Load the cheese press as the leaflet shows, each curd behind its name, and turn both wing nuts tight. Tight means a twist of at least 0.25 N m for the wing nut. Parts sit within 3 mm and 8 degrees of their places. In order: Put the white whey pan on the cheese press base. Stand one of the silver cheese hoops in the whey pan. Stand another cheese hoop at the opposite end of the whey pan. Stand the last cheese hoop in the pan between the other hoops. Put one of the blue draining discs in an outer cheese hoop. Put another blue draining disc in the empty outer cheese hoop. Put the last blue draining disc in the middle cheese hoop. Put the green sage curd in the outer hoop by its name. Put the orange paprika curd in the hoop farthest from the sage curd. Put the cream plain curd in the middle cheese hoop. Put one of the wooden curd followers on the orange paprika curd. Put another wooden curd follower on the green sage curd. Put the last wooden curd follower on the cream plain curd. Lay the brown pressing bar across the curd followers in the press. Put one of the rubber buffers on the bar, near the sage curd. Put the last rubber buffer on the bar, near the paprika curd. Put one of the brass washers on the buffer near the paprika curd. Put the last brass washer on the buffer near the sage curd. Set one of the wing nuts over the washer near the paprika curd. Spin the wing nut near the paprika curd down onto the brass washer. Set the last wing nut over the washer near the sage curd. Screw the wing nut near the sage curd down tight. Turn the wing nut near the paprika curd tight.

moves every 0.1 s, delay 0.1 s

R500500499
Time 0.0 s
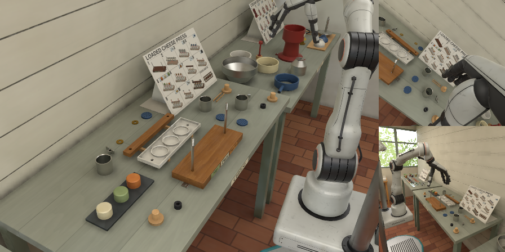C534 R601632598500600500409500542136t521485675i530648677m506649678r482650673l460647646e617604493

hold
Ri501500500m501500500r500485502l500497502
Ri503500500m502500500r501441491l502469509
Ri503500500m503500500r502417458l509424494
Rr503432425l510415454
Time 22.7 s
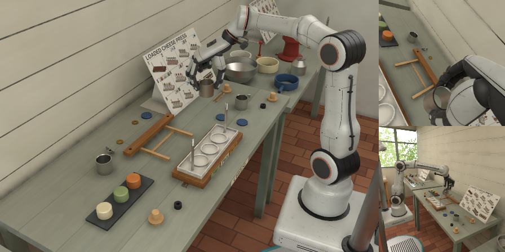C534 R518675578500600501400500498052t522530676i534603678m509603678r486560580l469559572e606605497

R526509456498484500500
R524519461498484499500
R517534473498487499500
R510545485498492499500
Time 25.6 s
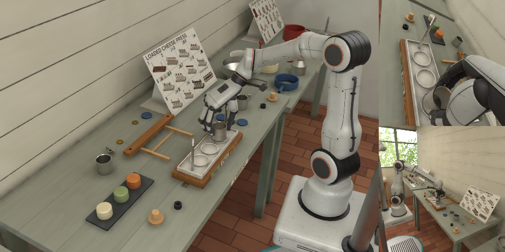C534 R530711558500600499406500465052t522530676i534602678m509603678r486560580l469559572e608604494

R501504500
R500504500
R500504500
R501503500
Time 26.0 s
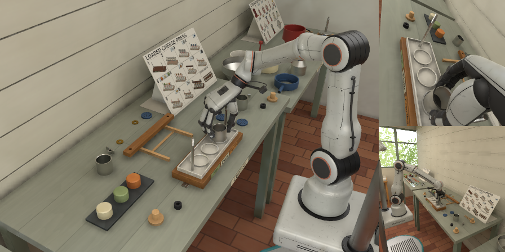C534 R530714558500600499406500465052t522530676i534602678m509603677r486560580l469559572e607604495

R501499500
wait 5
Rt502521496i498488498m500489497r500501499
Rt501509499i499495499m500495499
Rt500499500i500501500m500501500r500499500
Rt500499500i500501500r500499500
Rt500499500i500502500m500502500
R500500499t500499500i500502500m500502500
Rt500496500i500505500m500504500r500500501l500500501
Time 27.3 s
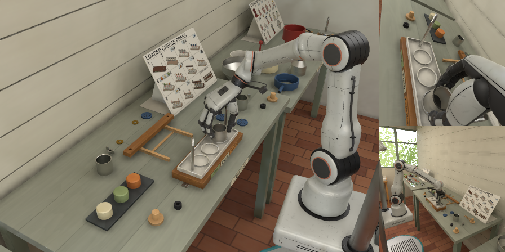C534 R530714558500600499406500465056t522527677i534604678m509605678r486560579l469559572e607604495

Rt500490500i500510500m500510500r500500505l500499502
Rr500499505l501497507
Rt500495500i499505500r500498510l501498504
Rl501498507
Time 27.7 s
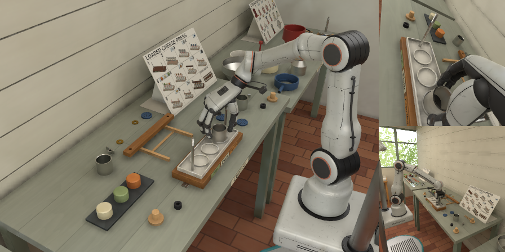C534 R530714558500600499406500465074t522519677i534614678m509614678r486559584l469557575e607604495

Rr499501505l501499505
R501498500r500500503l501499505
R501489500
R500476500r500499502l500500502
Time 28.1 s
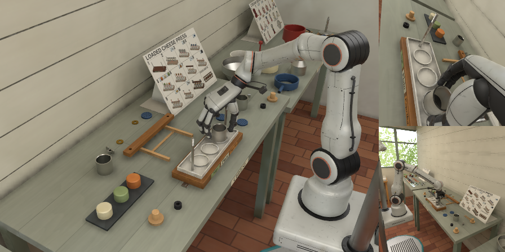C534 R530714558500600499406500465076t522518677i533615678m509615678r486558592l470555582e607604495

R491468497500502500500
R481468492499503500500
R467477487499504500500
R456491484500505500500
